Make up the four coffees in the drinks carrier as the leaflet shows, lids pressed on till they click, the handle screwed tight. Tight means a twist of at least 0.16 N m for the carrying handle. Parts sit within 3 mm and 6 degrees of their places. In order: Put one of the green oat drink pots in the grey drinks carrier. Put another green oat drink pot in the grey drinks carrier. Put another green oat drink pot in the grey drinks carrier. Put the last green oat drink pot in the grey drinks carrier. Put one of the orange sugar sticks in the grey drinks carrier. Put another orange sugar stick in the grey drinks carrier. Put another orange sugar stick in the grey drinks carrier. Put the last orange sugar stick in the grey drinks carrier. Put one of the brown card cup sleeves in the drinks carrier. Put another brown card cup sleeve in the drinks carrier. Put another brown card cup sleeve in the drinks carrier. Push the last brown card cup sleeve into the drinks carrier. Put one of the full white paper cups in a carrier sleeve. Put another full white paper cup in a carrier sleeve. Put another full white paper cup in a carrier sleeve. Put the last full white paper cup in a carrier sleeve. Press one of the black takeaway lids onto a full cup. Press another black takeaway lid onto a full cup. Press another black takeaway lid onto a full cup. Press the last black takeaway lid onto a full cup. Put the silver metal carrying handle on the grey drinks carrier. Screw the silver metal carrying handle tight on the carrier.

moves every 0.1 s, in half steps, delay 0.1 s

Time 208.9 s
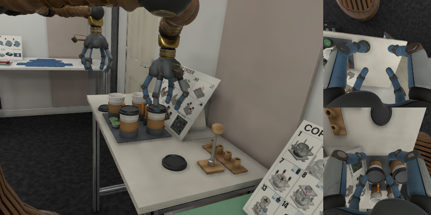C519 R508572468500600500407500536092t500444679i556500679m500556679r444500679e498482366 L418561568501600500403501524092t500556679i556500679m500444679r444500679e330489624

R525536411e470520430
R526538413e469514437
R524544414
R524544417
R523550426
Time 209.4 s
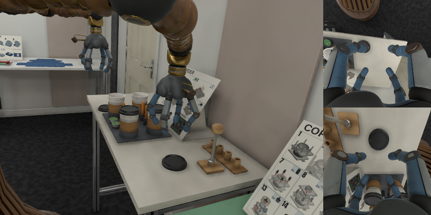C519 R516583444500600500407500536092t500444679i556500679m500556679r444500679e489487346 L418561568501600500403501524092t500556679i556500679m500444679r444500679e330489624

R519560436e480524470
R511558457e489524485
R504550480
R501528493
hold
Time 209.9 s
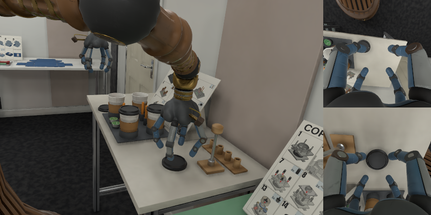C519 R521598430499600500407499536092t500444679i556500679m500556679r444500679e484494338 L418561568501600500403501524092t500556679i556500679m500444679r444500679e330489624

R497498499
hold
hold
hold
R498498501
hold
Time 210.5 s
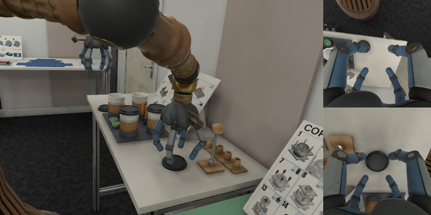C519 R521600430500600500407500536092t500444679i556500679m500556679r444500679e484495338 L418561568501600500403501524092t500556679i556500679m500444679r444500679e330489624

R498498501
hold
hold
R497508499
R497516499
R497522499
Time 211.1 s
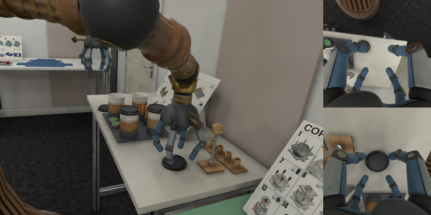C519 R521601430500600500407500536092t500444679i556500679m500556679r444500679e484495338 L418561568501600500403501524092t500556679i556500679m500444679r444500679e330489624

R497524499
R497522499
R497516499
R497508499
hold
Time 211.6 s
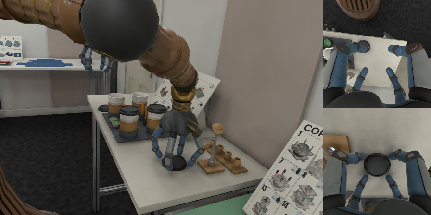C519 R521607430500600500407500536092t500444679i556500679m500556679r444500679e484500339 L418561568500600500403501524092t500556679i556500679m500444679r444500679e330489624

hold
Rt500503500i497500500m500498500r502500500
Rt500508500i492500500m500492500r508500500
Rt500512500i488500500m500488500r512500500
Rt500512500i488500500m500488500r511500500
Rt500501500i498500500m500498500r502500500
Rt500503498i494500498m500494498r505500498
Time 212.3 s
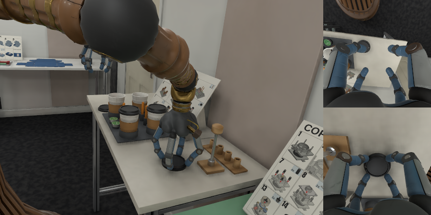C519 R521607430500600500407500536073t500455679i547500679m500547679r454500679e484500339 L418561568501600500403501524092t500556679i556500679m500444679r444500679e330489624

Rt500506497i490500496m500490496r509500496
Rt500508497i489500496m500489496r511500496
Rt500507498
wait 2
R498482501t500511496i483500494m500483494r517500494
R499460503t500515495i478500492m500478492r522500492
R496438506500498500500i477500491m500477491e505462502
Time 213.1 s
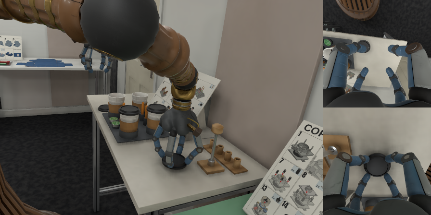C519 R521604430500600500407500536070t500456678i545500678m500546678r454500678e484499339 L418561568500600500403500524092t500556679i556500679m500444679r444500679e330489624

R491422515502496499500r523500491e507452506
R485412531503494501500
R480414547501494502500
R475424562501494502500
R470434573501494502500e531468549
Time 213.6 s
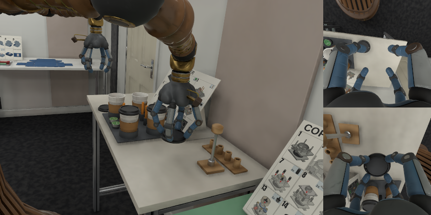C519 R518582439500600501405500532070t500456678i545500678m500546678r455500678e486487340 L418561568500600500403500524092t500556679i556500679m500444679r444500679e330489624

R467446581501494502500e535474561
R465454586501494502500e538482568
R464462589501494502500e536492569
R465466591503494501500e535492576
R460478591e532498580
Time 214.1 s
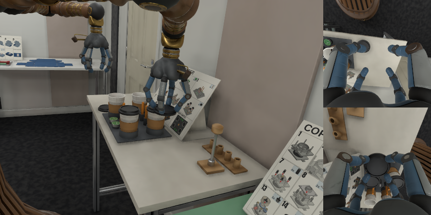C519 R508569462499600502404499527070t500456678i545500678m500546678r454500678e495480357 L418561568500600500403500524092t500556679i556500679m500444679r444500679e330488625

R463476592503496501500e529498583
R464480594503494501500e526498587
R462484594503494501500e524502590
R461486593503494501500e519504590
R463486592503494501500e515502594
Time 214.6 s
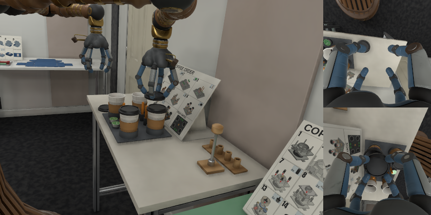C519 R498564489498600503402497522070t500456678i545500678m500546678r454500678e502479380 L418561568500600500403500524092t500556679i556500679m500444679r444500679e330489624

R463484592503494501500e510500594
R461484593503494501500e507504592
R461486593503494501500e502506596
R463488592503494501500e497506598
R463492592e492508598
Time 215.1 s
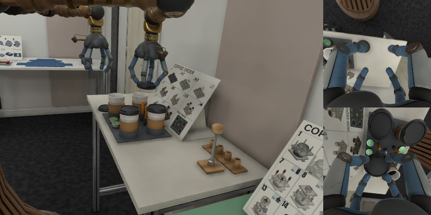C519 R488560515496600504401496516070t500456678i545500678m500546678r454500678e505479407 L418561568500600500403500524092t500556679i556500679m500444679r444500679e330489624

R463500592504494498500e489512591
R464518585504494500500e485518588
R470536573503494501500
R481546546
R490550518504498498500
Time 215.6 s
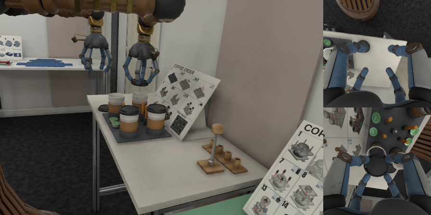C519 R478565539495600504401495511070t500456678i545500678m500546678r454500678e501482432 L418561568501600500403501524092t500556679i556500679m500444679r444500679e330489625

R498530501
hold
hold
hold
R510512482
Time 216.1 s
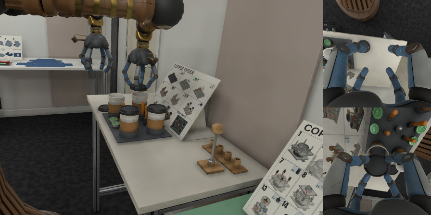C519 R478571540496600506401495511070t500456678i545500678m500546678r454500678e500487435 L418561568501600500403501524092t500556679i556500679m500444679r444500679e330489625

R519524469e507512473
R516524473e505510478
R506514484
R499510494
R498510496
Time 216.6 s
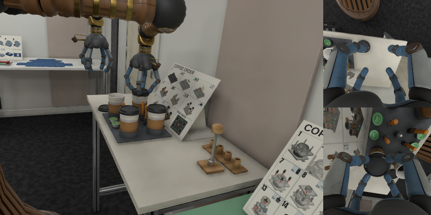C519 R481576536496600506401495511070t500456678i545500678m500546678r454500678e502489430 L418561568500600500403501524092t500556679i556500679m500444679r444500679e330488625

R496504502
R496500502
R495500502
R495500502
R495500502497500497500
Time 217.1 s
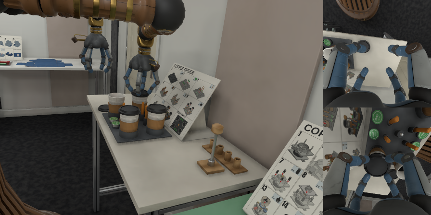C519 R480577537496600506401495511070t500456678i545500678m500546678r454500678e501490431 L418561568501600500403501524092t500556679i556500679m500444679r444500679e330488624

R496500500494500496500
R497500499493500494500
R499502498493500494500
R498504496
R499506494
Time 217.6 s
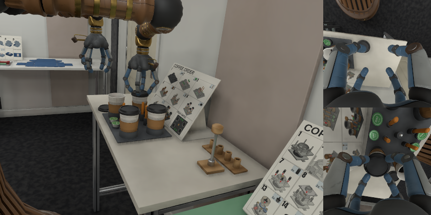C519 R480578537500600500401500511070t500456678i545500678m500546678r454500678e500489436 L418561568501600500403501524092t500556679i556500679m500444679r444500679e330488625

hold
hold
hold
R498504496
R498508496
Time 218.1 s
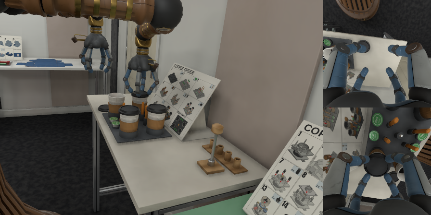C519 R480579537500600500401500511070t500456678i545500678m500546678r454500678e500489436 L418561568501600500403501524092t500556679i556500679m500444679r444500679e330488624

R498512496
R498516496
hold
hold
R500508496e499502503
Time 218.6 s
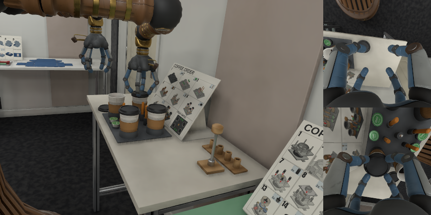C519 R480579537500600500401500511070t500456678i545500678m500546678r454500678e500490436 L418561568501600500403501524092t500556679i556500679m500444679r444500679e330489625

R500502496e499496503 Le503498501
R498496496
R498492496
hold
hold
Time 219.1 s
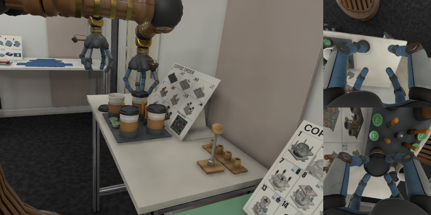C519 R480578537500600500401500511070t500456678i545500678m500546678r454500678e500488436 L418561568500600500403501524092t500556679i556500679m500444679r444500679e330488625

hold
hold
R498500496t500514495m500478492
R498502496t500508497i485500495m500485495r515500495
Rt500497500i499500499m500499499r501500499
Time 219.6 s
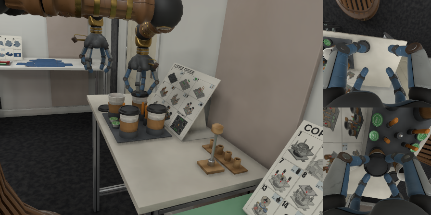C519 R480578537500600500401500511070t500456678i545500678m500546678r454500678e500488436 L418561568501600500403501524092t500556679i556500679m500444679r444500679e330488625

R498500496t500489501i509500500m500509500r491500500
Rt500488501i511500501m500511501r489500501
Ri511500501m500510501r490500501
Rt500497500i505500500m500504500r496500500
Ri501500500r499500500
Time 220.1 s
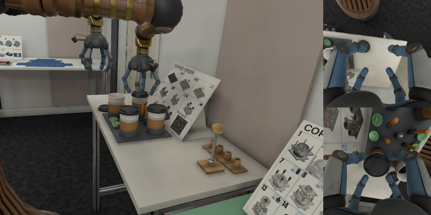C519 R480579537500600500401500511092t500444679i556500679m500556679r444500679e500489436 L418561568501600500403501524092t500556679i556500679m500444679r444500679e330488625

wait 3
R498498496
hold
hold
R502470490
R506444480 L502502495
R518442452e511466453 L513522481
R529454425e515470432 L527544468
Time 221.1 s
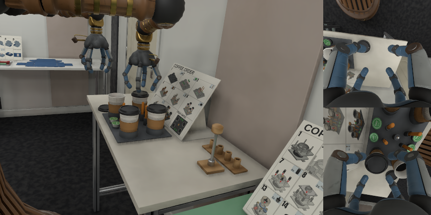C519 R481571534500600500401500511092t500444679i556500679m500556679r444500679e501486433 L418562568501600500403501524092t500556679i556500679m500444679r444500679e331488625

R539468412e515476416 L539560460
R541480407e512488411 L544568456
R540488405e508490411 L542572457
R538490406e503490411 L538574458500500500500
R538490406e500498412 L534578463
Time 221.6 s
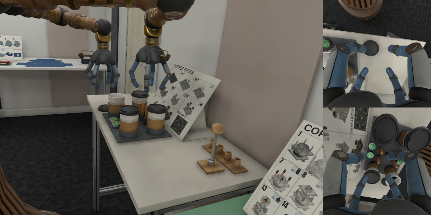C519 R492565510500600501401500511092t500444679i556500679m500556679r444500679e504479409 L430581557500600500403500524092t500556679i556500679m500444679r444500679e349500624

R540490405e495494412 L527576468
R540490405e491490412 L515568480
R540490405e487496414 L505554491
R538490406e483496415 L500528496
R537492408e480494417 L499508498502500499500
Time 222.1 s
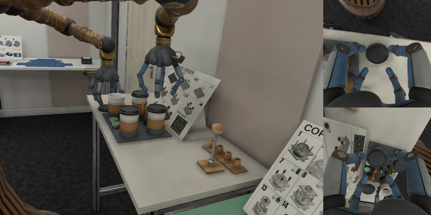C519 R504562484500600501401500511092t500444679i556500679m500556679r444500679e502476382 L435599552500600500403500524092t500556679i556500679m500444679r444500679e359513621

R534490416
R529492429
R517496459
hold
hold
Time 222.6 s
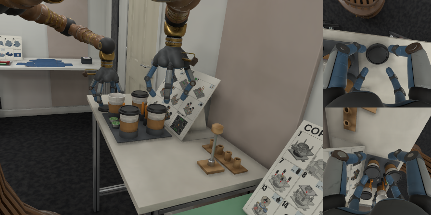C519 R512561466500600501401500511092t500444679i556500679m500556679r444500679e497476364 L435599551500600500403500524092t500556679i556500679m500444679r444500679e360513621

R498498501499500498500
L497498499
Rt500503500i497500500m500498500r503500500
Rt500508500i491500500m500492500r508500500 L497506499
R497500499t500512500i488500500m500489500r512500500 L496516502
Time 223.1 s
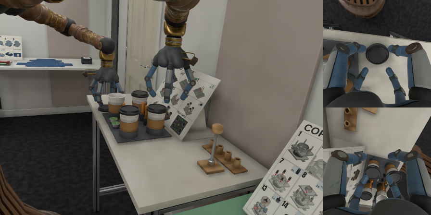C519 R512560467500600500401500511089t500446679i554500679m500555679r445500679e497475364 L435599552500600500403500524092t500556679i556500679m500444679r444500679e360513621

Rt500512500i488500500m500489500r512500500 L496524502
Rt500503500i498500500r507500500 L498526501
Rt500504499i493500498m500493499r507500498 L499522498
Rt500502500i497500500m500499500r502500500 L499516498
Rt500501500i499500500m500499500r501500500 L499508498
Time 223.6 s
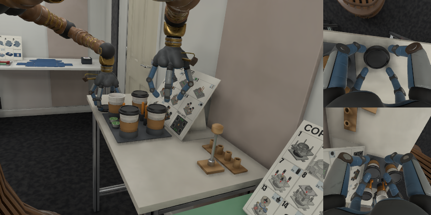C519 R512561467500600500401500511064t500458678i542500678m500541678r459500678e497475364 L435606552500600500403500524092t500556679i556500679m500444679r444500679e359517620

Rt500506498i491500497m500491497r509500497
Rt500501500i498500500m500499500r501500500 L497498499
Rt500502499i497500499m500497499r503500499
Rt500507498i491500497m500491497r509500497
Rt500500501i500500501m500500501r500500501
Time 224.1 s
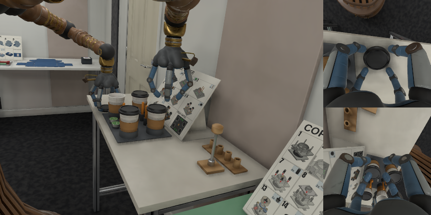C519 R512561467500600500401500511056t500462677i537500677m500537677r463500677e497475364 L435607552500600500403500524092t500556679i556500679m500444679r444500679e359517620

Rt500503500i495500499m500495499r505500499
R498498501t500496502i506500503m500506503r493500503
hold
hold
hold
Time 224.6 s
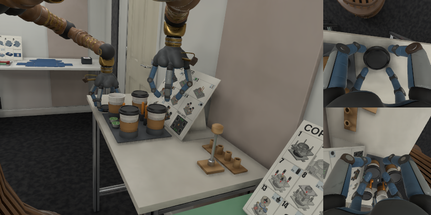C519 R512561467500600500401500511056t500462679i537500679m500537679r462500679e497475364 L435607552500600500403500524092t500556679i556500679m500444679r444500679e359517620

Lt500494500i494500500m500506500r506500500
Ri501500500 Lt500488500i489500500m500511500r511500500
Lt500487500i488500500m500512500r512500500
Lt500496500i493500500m500507500
Lt500496498i495500498m500506498r506500498
Lt500493497i491500497m500510497r509500497
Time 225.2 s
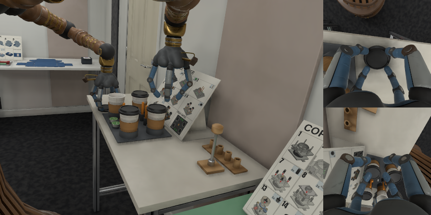C519 R512560467500600500401500511057t500462679i539500679m500538679r461500679e497475364 L435606552500600500403500524073t500546680i546500679m500453680r453500680e359517620

Lt500491497i489500496m500512496r511500496
hold
hold
Li488500496
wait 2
L499484498t500488496i482501494m500518494r518500494
L499462498t500485494i477501491m500523491r523500491
L499438498499500498500t500484494i477500491m500524491
L502420495501500497500
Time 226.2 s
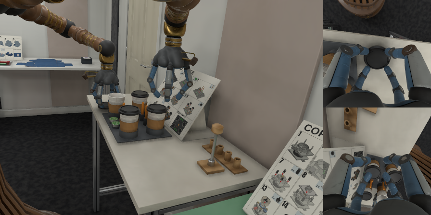C519 R512561467500600500401500511057t500462679i539500679m500538679r461500679e497475364 L435601552500600500403500524070t500544678i546500679m500454679r454501679e359515621

L504408489501500497500
L511404482501500497500e532450503
L521406473e550448499
L530414460502500499500e567456493
L545432444501500497500e588470482
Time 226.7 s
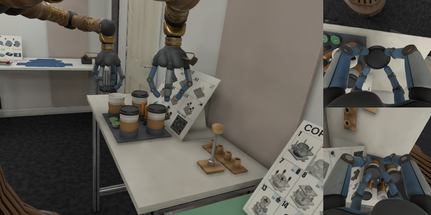C519 R511561467500600500401500511057t500462679i539500679m500538679r461500679e497475364 L439576547503600501403502524070t500544678i546499679m500454679r454501679e364503622

L554452431503500497500e606480471
L560472424e612490462
L556488426501500497500e602498458
L539510447
L520528471
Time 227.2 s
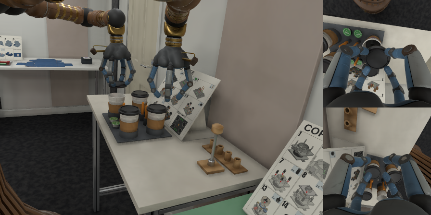C519 R512561467500600500401500511057t500462679i539500679m500538679r461500679e497475364 L454567529505600503403504523070t500544678i546499679m500454679r454501679e391497614

L506522489
hold
L496500502501500497500
hold
hold
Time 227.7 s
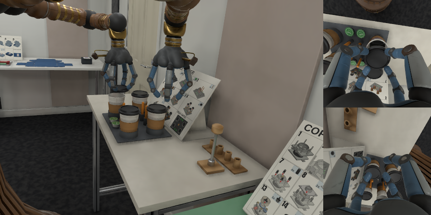C519 R512560467500600500401500511057t500462679i539500679m500538679r461500679e497475364 L456571527506600504403505523070t500544678i546499679m500454679r454501679e395500612

L499498498
hold
L489504496
L476516491
L474522487
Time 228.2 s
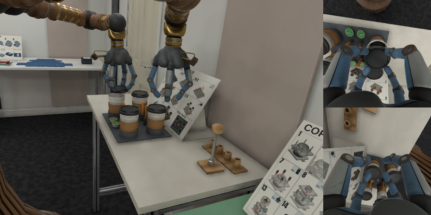C519 R512561467500600500401500511057t500462679i539500679m500538679r461500679e497475364 L455572526506600504403505523070t500544678i546499679m500454679r454501679e395501612

L482518490
L491512495
L495510498
L498508501
L502504504
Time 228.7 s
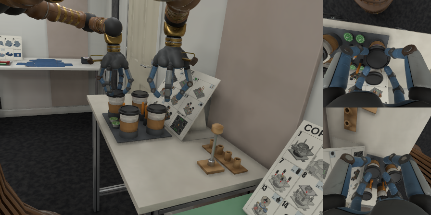C519 R512561467500600500401500511057t500462679i539500679m500538679r461500679e497475364 L452576525506600504403505523070t500544678i546499679m500454679r454501679e395504612

L504500505
L503500503
L503500503498500501500
L503502501495500504500
L501502502496500506500
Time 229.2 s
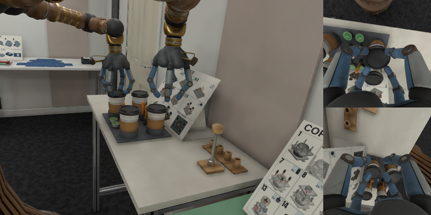C519 R512561467500600500401500511057t500462679i539500679m500538679r461500679e497475364 L453577526505600503403504523070t500544678i546499679m500454679r454501679e394505612

L500502500497500508500e504498500
L497502499496500506500
L495504498
L495504498
hold
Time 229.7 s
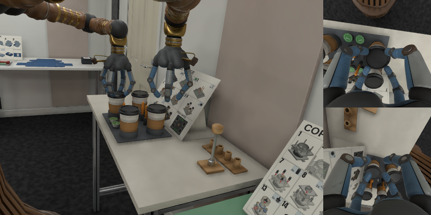C519 R512561467500600500401500511057t500462679i539500679m500538679r461500679e497475364 L453578526500600500403500523070t500544678i546499679m499454679r454501679e394505612

hold
hold
L497504499
L497508499
L497510499
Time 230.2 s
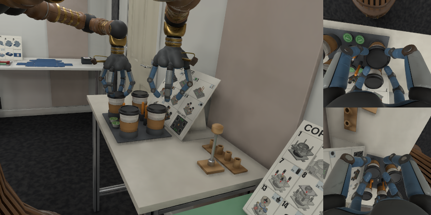C519 R512561467500600500401500511057t500462679i539500679m500538679r461500679e497475364 L453578525500600500403500523070t500543678i546499679m499454679r454501679e394505612

L497512499
hold
hold
L497506499
L497500499
